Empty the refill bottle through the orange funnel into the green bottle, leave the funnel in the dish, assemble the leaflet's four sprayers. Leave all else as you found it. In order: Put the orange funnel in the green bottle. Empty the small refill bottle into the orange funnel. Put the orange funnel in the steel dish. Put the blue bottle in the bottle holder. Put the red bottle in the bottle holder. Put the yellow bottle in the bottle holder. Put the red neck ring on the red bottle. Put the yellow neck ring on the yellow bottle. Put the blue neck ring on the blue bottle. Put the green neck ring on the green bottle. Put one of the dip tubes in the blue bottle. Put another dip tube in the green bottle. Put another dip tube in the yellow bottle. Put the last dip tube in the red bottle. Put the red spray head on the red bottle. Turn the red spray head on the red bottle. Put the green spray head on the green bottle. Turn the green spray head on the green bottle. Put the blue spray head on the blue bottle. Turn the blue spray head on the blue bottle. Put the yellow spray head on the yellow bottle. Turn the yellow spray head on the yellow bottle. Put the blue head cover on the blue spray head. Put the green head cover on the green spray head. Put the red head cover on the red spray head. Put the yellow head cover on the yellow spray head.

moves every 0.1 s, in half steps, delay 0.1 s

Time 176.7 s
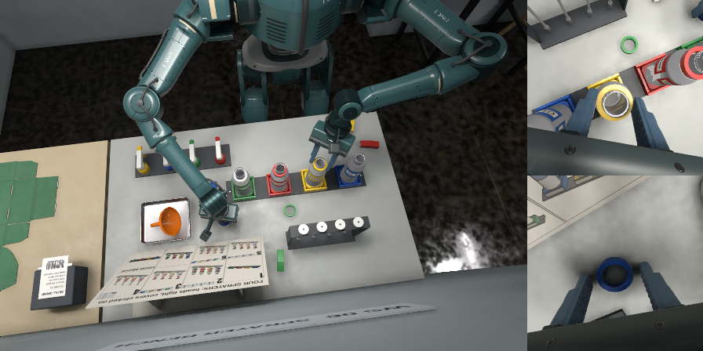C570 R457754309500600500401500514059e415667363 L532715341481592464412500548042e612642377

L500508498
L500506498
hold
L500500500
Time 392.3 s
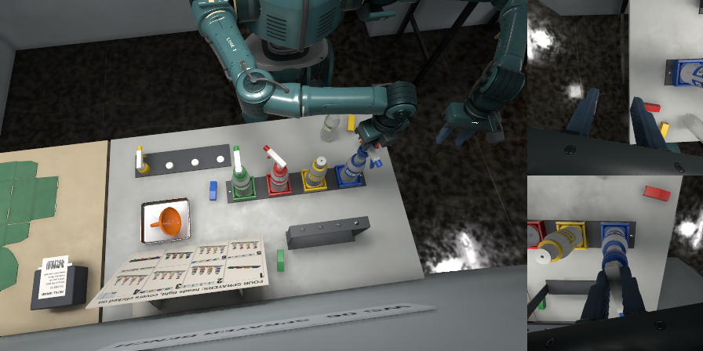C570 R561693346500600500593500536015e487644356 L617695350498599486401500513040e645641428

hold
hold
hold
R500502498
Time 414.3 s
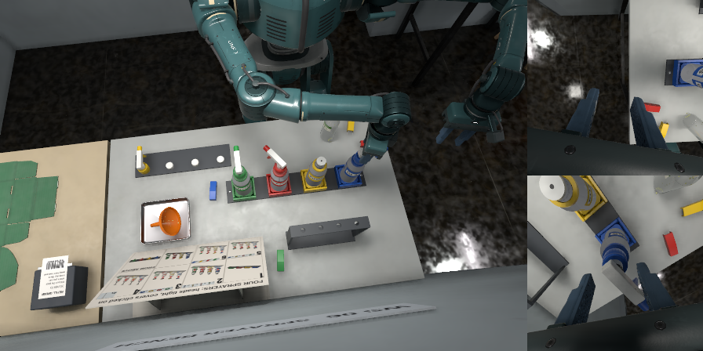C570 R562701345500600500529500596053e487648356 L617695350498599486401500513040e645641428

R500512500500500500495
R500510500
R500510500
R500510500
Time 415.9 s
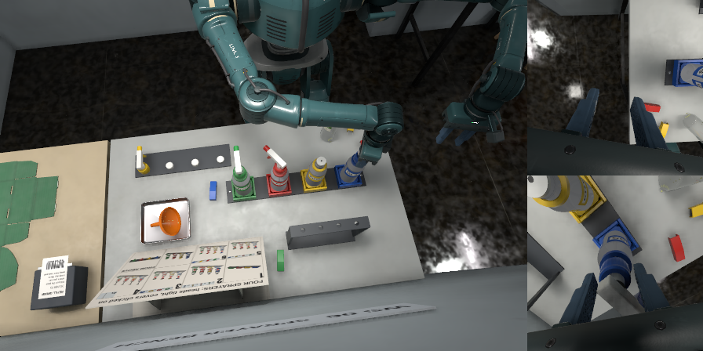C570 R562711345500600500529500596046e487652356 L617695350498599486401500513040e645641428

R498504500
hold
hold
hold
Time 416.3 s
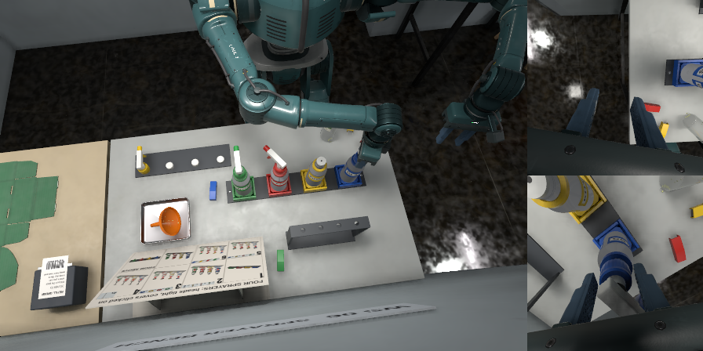C570 R561711345500600500529500596046e487653356 L617695350498599486401500513040e645641428

hold
hold
hold
R500500500500500500460
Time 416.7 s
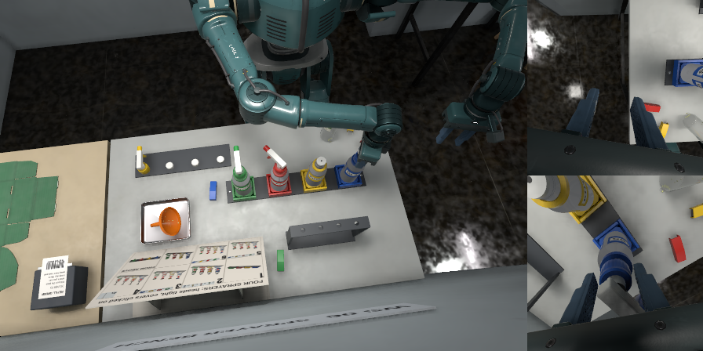C570 R561711345500600500529500596046e487653356 L617695350498599486401500513040e645641428

R500500500500500500460
R500500500500500500460
R500500500500500500490
R500500500500500500490
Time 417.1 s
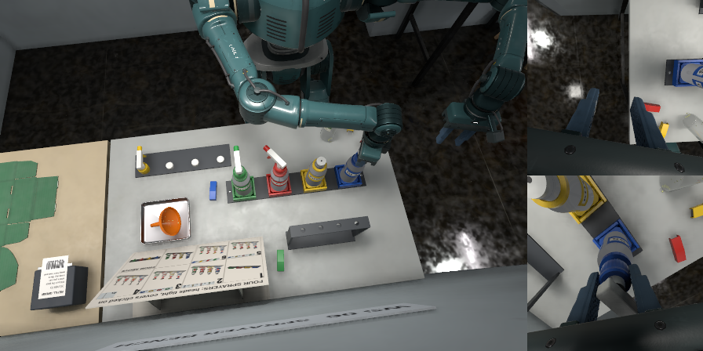C570 R561711345500600500529500596035e487653356 L617695350498599486401500513040e645641428

R500500500500500500490
hold
hold
hold
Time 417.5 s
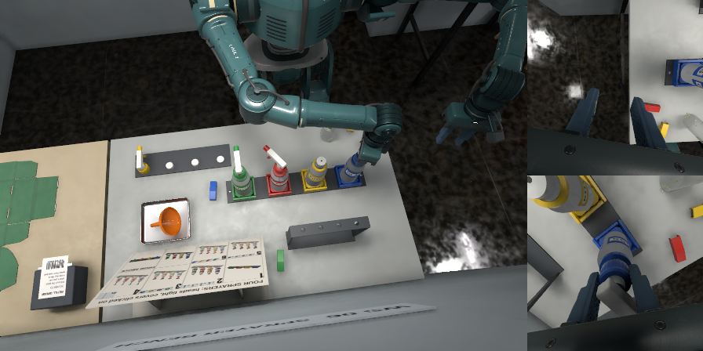C570 R561711345500600500529500596035e487653356 L617695350498599486401500513040e645641428

hold
hold
hold
hold
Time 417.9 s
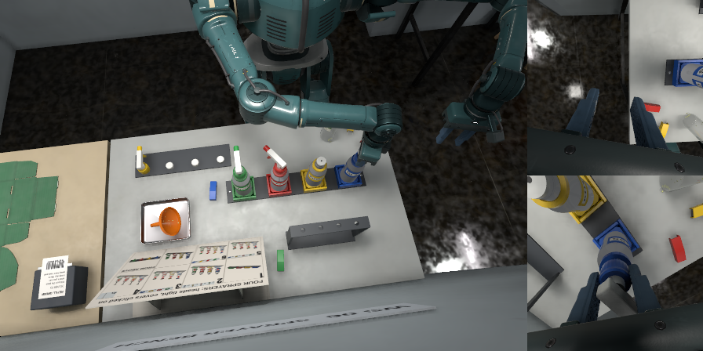C570 R561711345500600500529500596035e487653356 L617695350498599486401500513040e645641428

hold
hold
hold
hold
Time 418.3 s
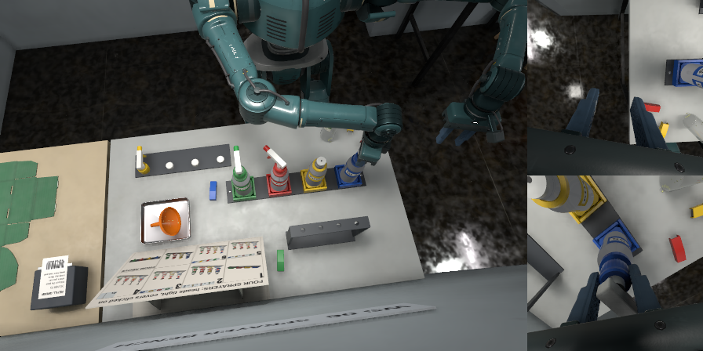C570 R561711345500600500529500596035e487653356 L617695350498599486401500513040e645641428

hold
hold
hold
hold
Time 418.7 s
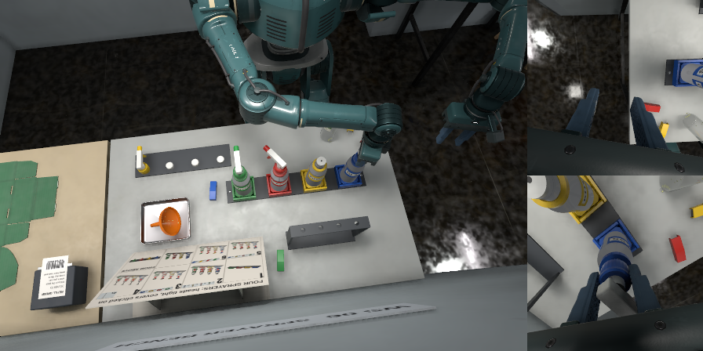C570 R561711345500600500529500596035e487653356 L617695350498599486401500513040e645641428

hold
hold
hold
R500502500500508500500
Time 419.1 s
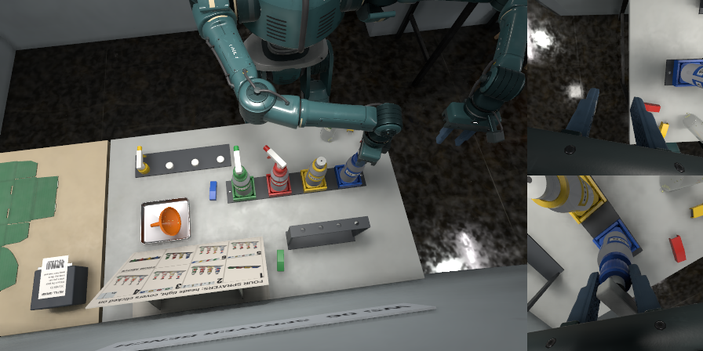C570 R561711345500600500529500596035e487653356 L617695350498599486401500513040e645641428

R500504500500518500500
R500504500500532500500
R500504500500548500500
R502504500500556500500
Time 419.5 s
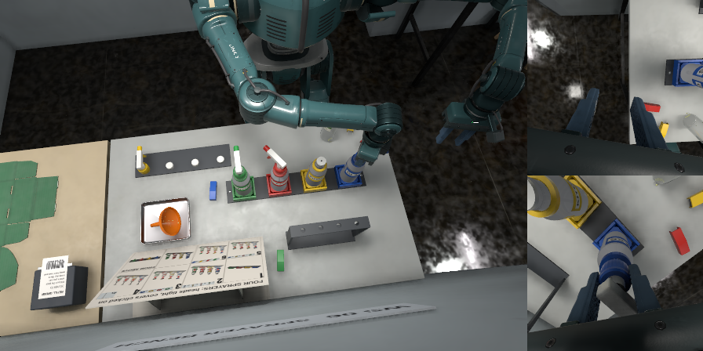C570 R561711345500600500544500590035e487653356 L617695350498599486401500513040e645641428

R502504500500558500500
R502504500500556498500
R500504500500556498500
R500504500500556500500
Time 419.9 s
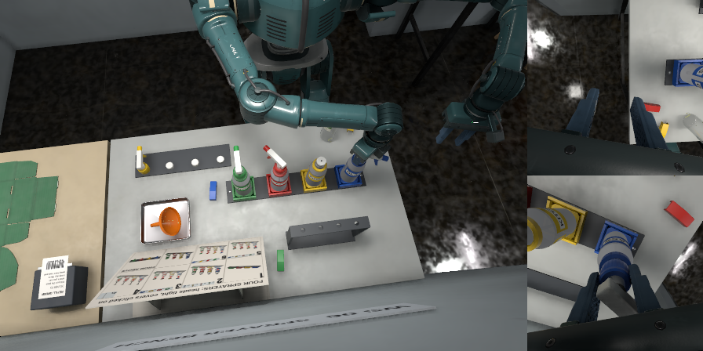C570 R562711345500600500577500564035e488653356 L617695350498599486401500513040e645641428

R502504500500558500500
R502504500500558498500
R502504500500556498500
R502504500500556498500
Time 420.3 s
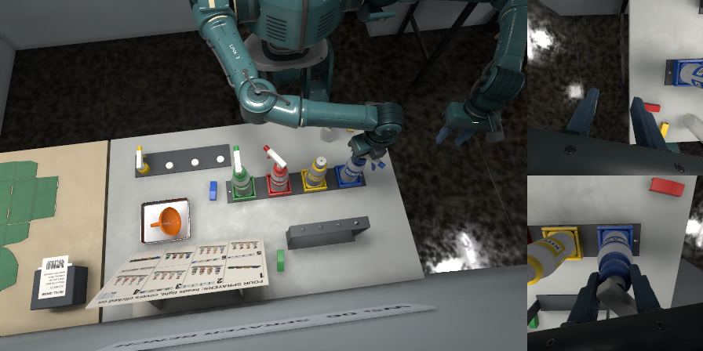C570 R561711346500600500596500528035e488653356 L617695350498599486401500513040e645641428

R502502500500558498500
R502502500500558498500
R504504501500556498500
R504504501500556498500
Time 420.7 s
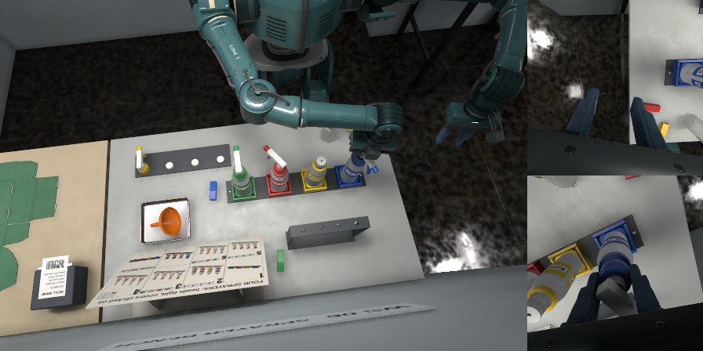C570 R562711346499600500599501487035e488654356 L617695350498599486401500513040e645641428

R504502499500558498500
R504502499500556498500
R504504499500556498500
R504504499498556498500
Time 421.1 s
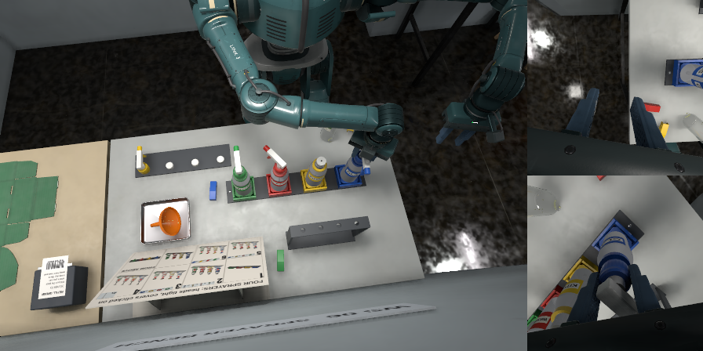C570 R562711346499600501586501449035e488654356 L617695350498599486401500513040e645641428

R504502499498556498500
R504502499498556498500
R504504499498556498500
R502504498498556498500
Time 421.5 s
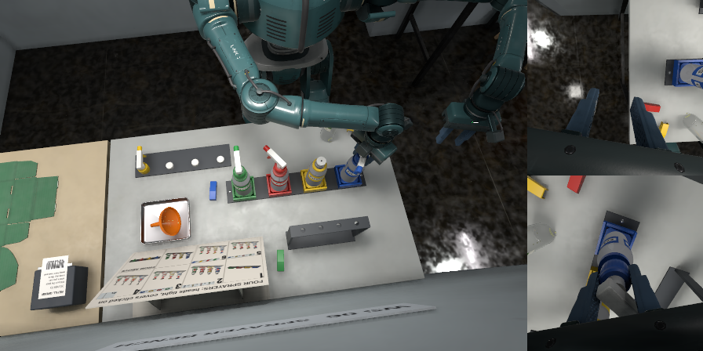C570 R562712346499600501558501419035e489654357 L617695350498599486401500513040e645641428

R502502496498558498500
R502502496498558498500
R502504496498556498500
R502504496498556498500
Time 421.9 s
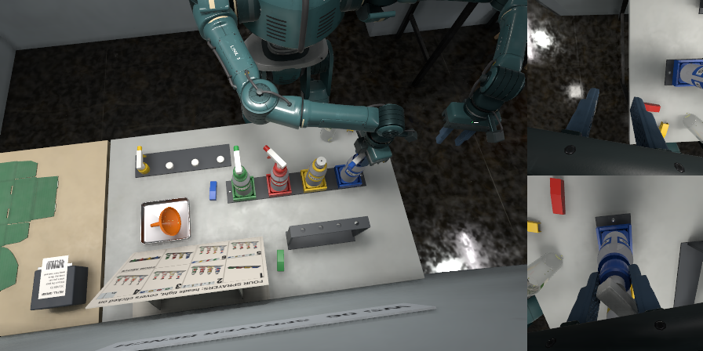C570 R562712346499600501520501402035e489655357 L617695350498599486401500513040e645641428

R502502496498556498500
R502502496498556498500
R502504496498556498500
R502504496496558498500
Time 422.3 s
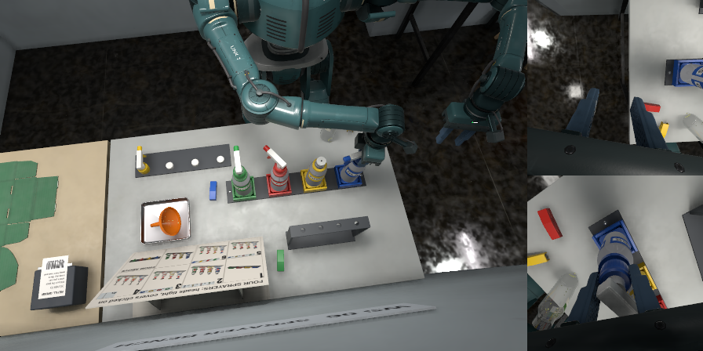C570 R562712345499600501480501402035e489655357 L617695350498599486401500513040e645641428

R502504496496558498500
R501502496498556498500
R501504496498556500500
R501504496498556500500
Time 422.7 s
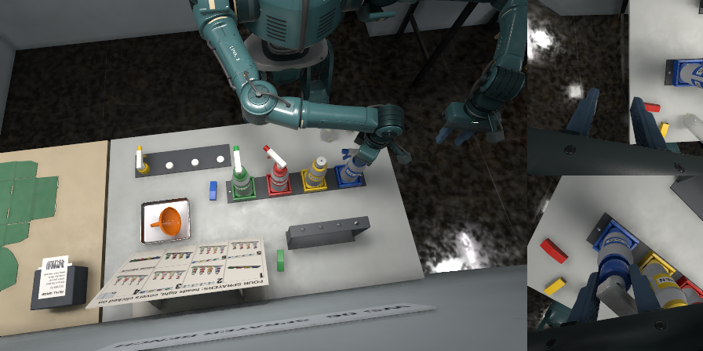C570 R562712345500600501442501418035e488656357 L617695350498599486401500513040e645641428

R501502496498556500500
R501502496498556500500
R501504496498556500500
R501504496498556500500
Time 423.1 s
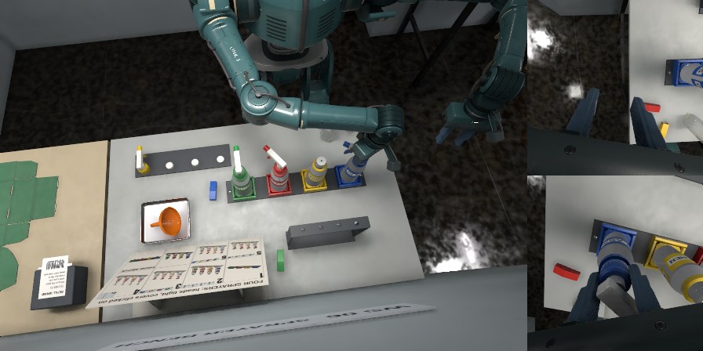C570 R562712345500600501414500448035e488656357 L617695350498599486401500513040e645641428

R501502496498556500500
R500502498498548500500
R500504498498532500500
R500504498498522500500
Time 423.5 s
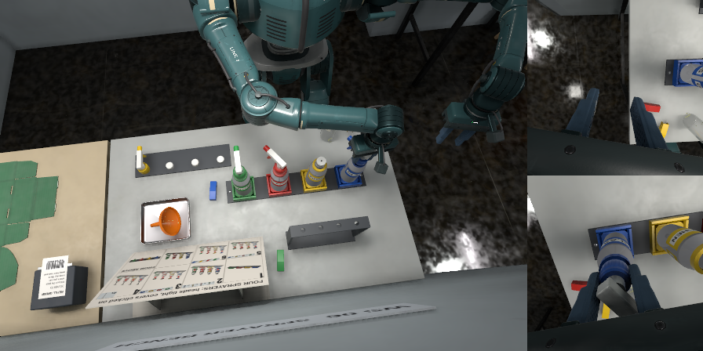C570 R562712345500600501402500482035e488657357 L617695350498599486401500513040e645641428

R500502498498520500500
R500502498498520500500
R498504498498518500500
R498504498498518500500
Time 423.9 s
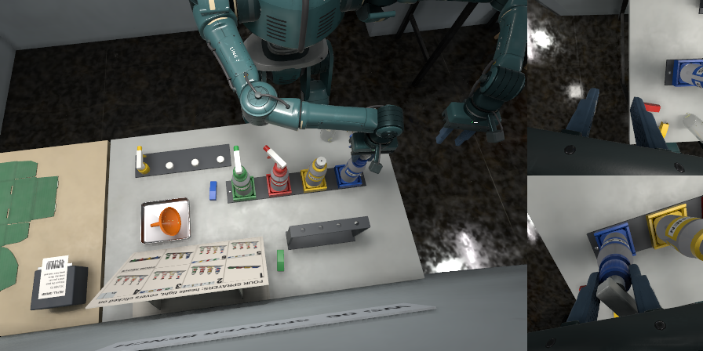C570 R562712345500600501400500497035e488657357 L617695350498599486401500513040e645641428

R501502496498518500500
R501504496498518500500
R500504498498518500500
R500504498498520500500
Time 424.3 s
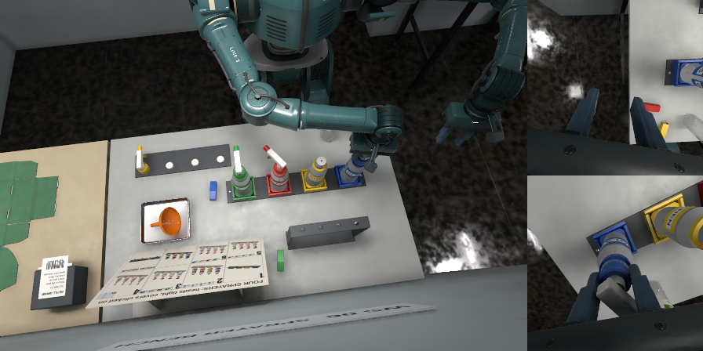C570 R562712345500600501401500510035e488657357 L617695350498599486401500513040e645641428

R500502498498520500500
R500504498498518500500
R500504498498518500500
R498504498498520500500
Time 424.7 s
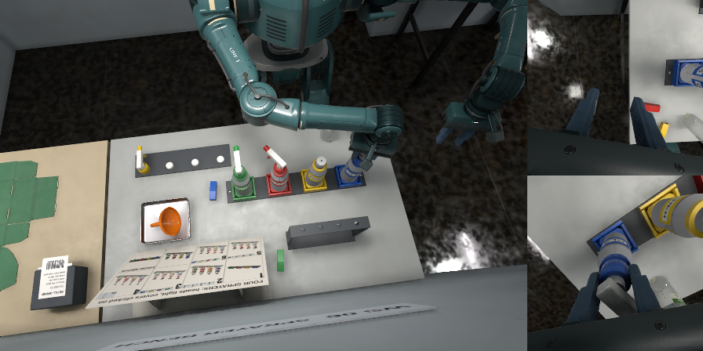C570 R562712345500600501403500524035e488657357 L617695350498599486401500513040e645641428

R501504496498520500500
R501504496500520500500
R501504496498522500500
R500504498498520500500
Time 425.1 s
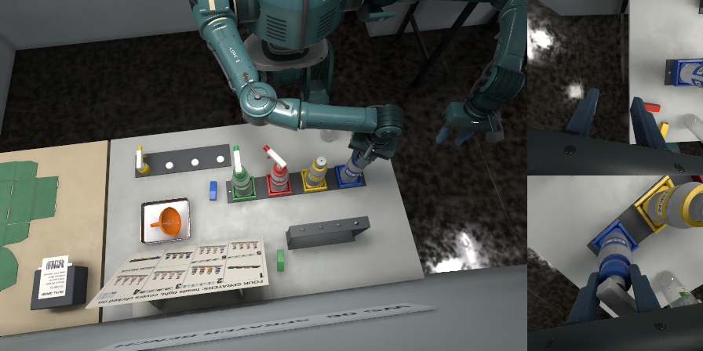C570 R562712345500600501407499536035e488657357 L617695350498599486401500513040e645641428

R500500500500494500500
hold
hold
hold
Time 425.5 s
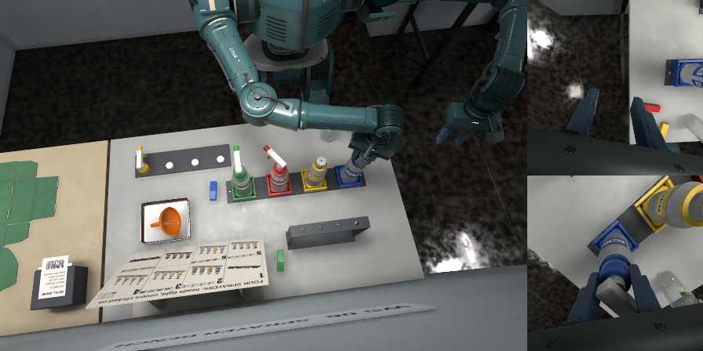C570 R562712345499600500406499535035e488657357 L617695350498599486401500513040e645641428

hold
hold
hold
hold
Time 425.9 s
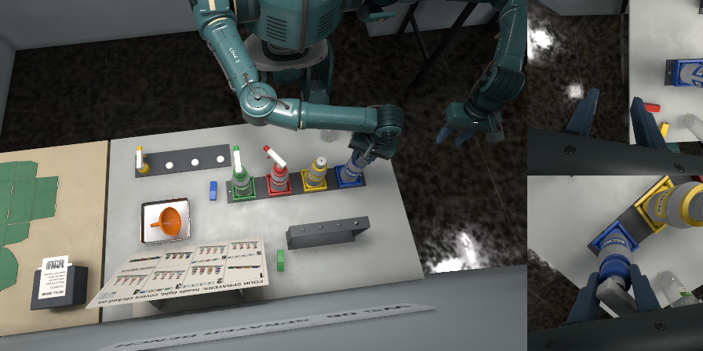C570 R562712345499600500406499535035e488657357 L617695350498599486401500513040e645641428

hold
R500500500502500500514
hold
hold
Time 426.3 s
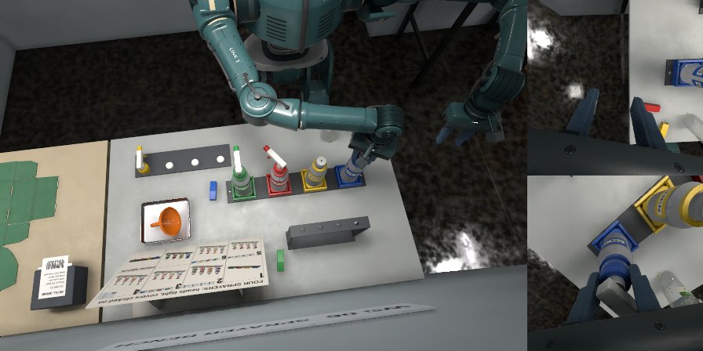C570 R562712345499600501406499535039e488657357 L617695350498599486401500513040e645641428

hold
hold
hold
hold
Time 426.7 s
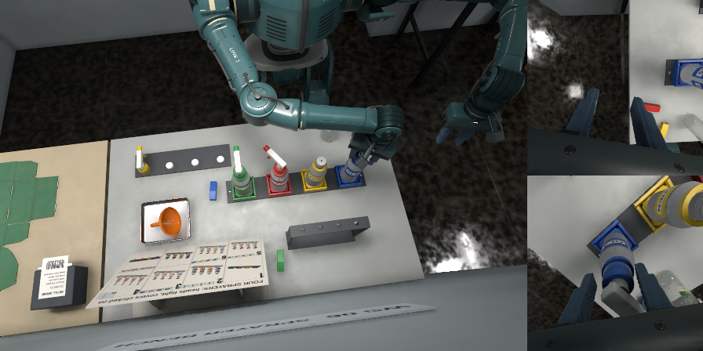C570 R562712345499600501406499535049e488657357 L617695350498599486401500513040e645641428

hold
hold
hold
hold
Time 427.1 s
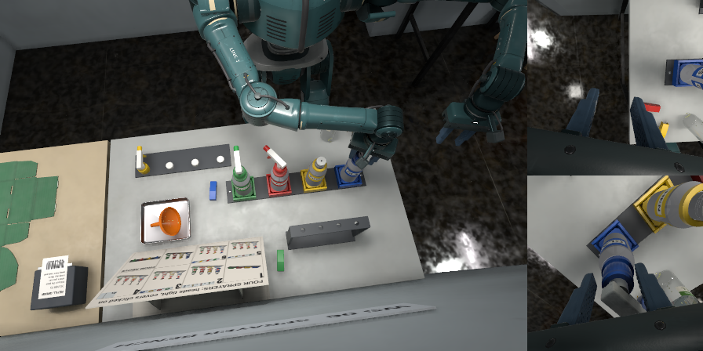C570 R562712345499600501406499535049e488657357 L617695350498599486401500513040e645641428

hold
hold
hold
hold
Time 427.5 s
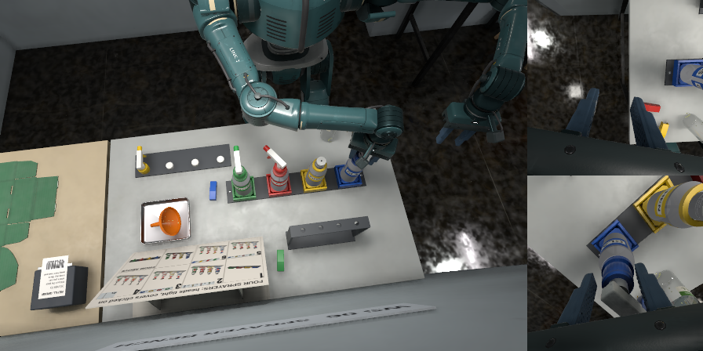C570 R562712345499600501406499535049e488657357 L617695350498599486401500513040e645641428

R500496500
R500486500
R500476500
R500464500
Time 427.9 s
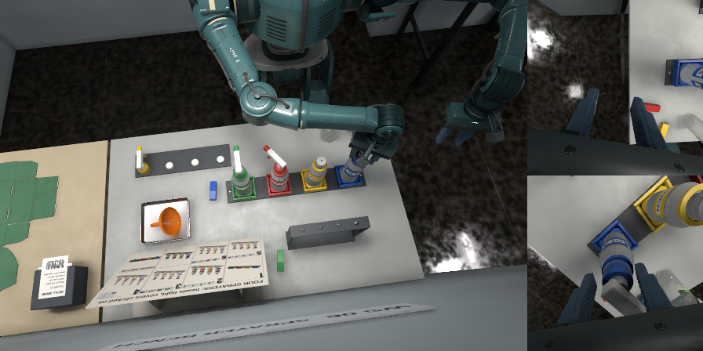C570 R562710345499600501406499535049e488657357 L617695350498599486401500513040e645641428

R500454500
R496446499500498500500
R488444500
R469450504500496500500
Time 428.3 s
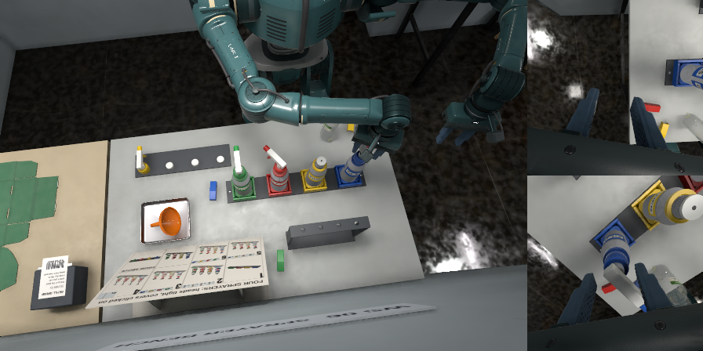C570 R562700345500600501406499534049e488652356 L617695350498599486401500513040e645641428

R453460508500494500500
R434472512500492500500
R420482512500488500500
R409492514500486500500
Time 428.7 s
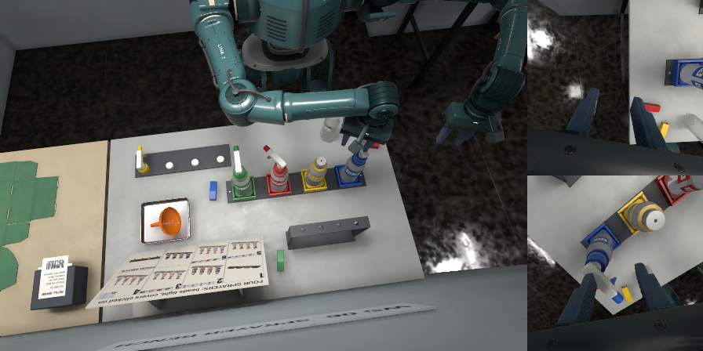C570 R550692347500600500404500530049e478648352 L617695350498599486401500513040e645641428

R403498518500486500500e403488483
R399498517502486500500
R395496517502484500500
R393498516502484500500
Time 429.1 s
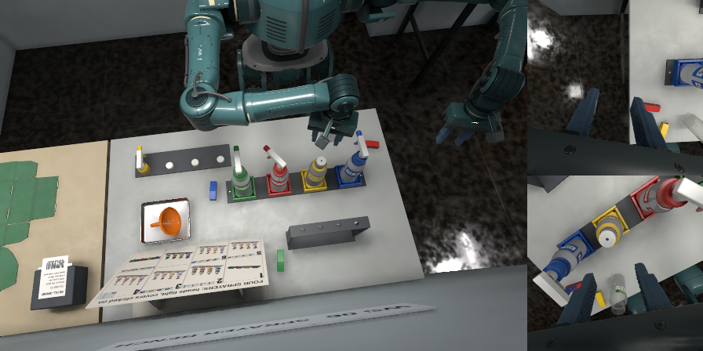C570 R530691350501600500402501519049e458647349 L617695350498599486401500513040e645642428

R391500518500486502500
R393500516500486502500
R396500513502486502500
R396504509502488500500
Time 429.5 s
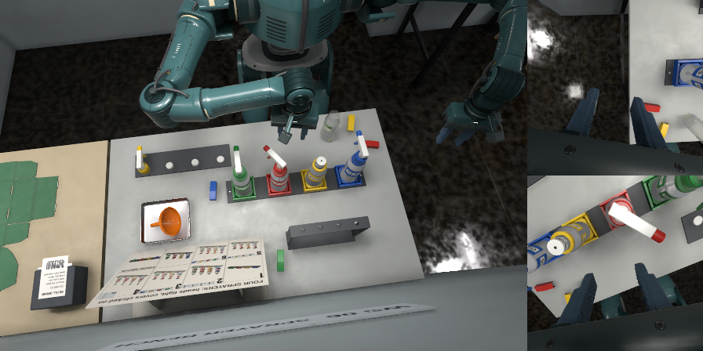C570 R507691354500600499400500509049e435648351 L617695350498599486401500513040e645642428

R396506507502490500500
R395508503500492500500
R395510499500492502500e403498564
R396512495502494502500
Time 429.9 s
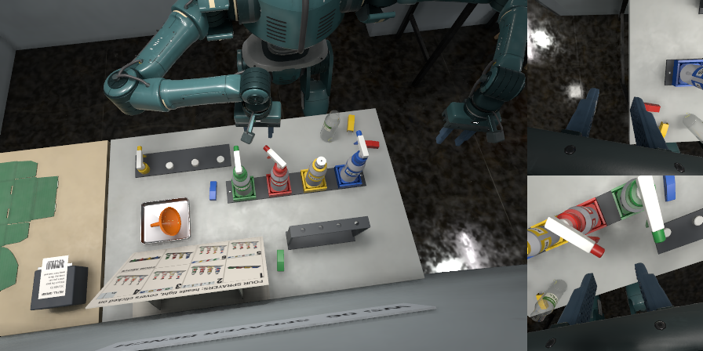C570 R485692355501600500400501502049e413650361 L617695350498599486401500513040e645642428

R396512495502494500500
R396512497500494500500
R396510497500494502500
R396510497500494502500
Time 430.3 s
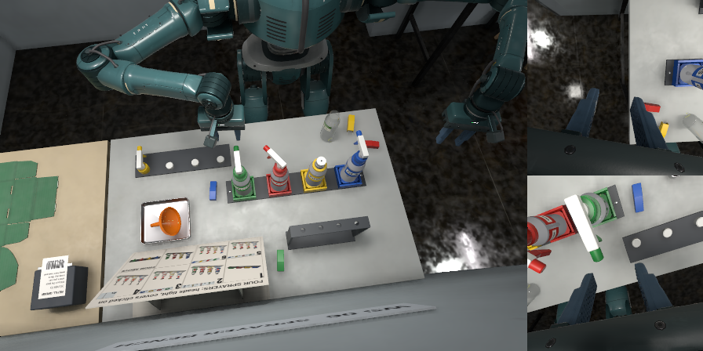C570 R463694354501600500400501497049e394650378 L617695350498599486401500513040e645642428

R394512496
R394512496500496500500
R396510495500494500500
R394510492500494502500
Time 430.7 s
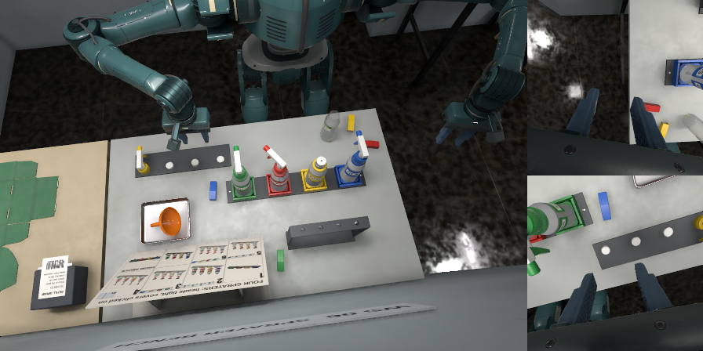C570 R440697353501600500400501493049e383648399 L617695350498599486401500513040e645642428

R392510490500494502500
R394514494500494500500
R399518499500494500500
R405526500
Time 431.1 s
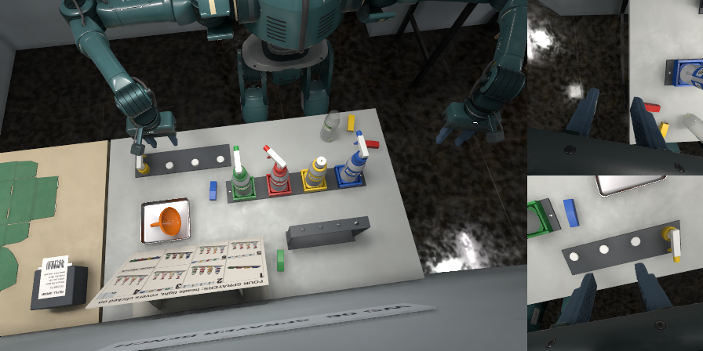C570 R417699352501600500401501489049e379646414 L617695350498599486401500513040e645642428

R413534499500496502500
R419546500
R423554502500498500494
R431560503
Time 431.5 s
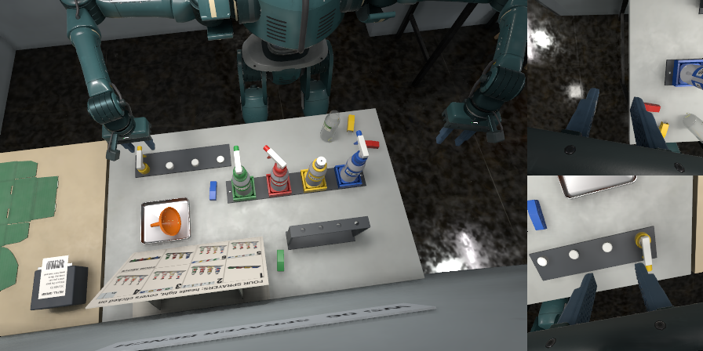C570 R399708352500600501401500487049e378644422 L617695350498599486401500513040e645642428

R439562502498500502491
R451562502
R463560503500500500497
R480560501
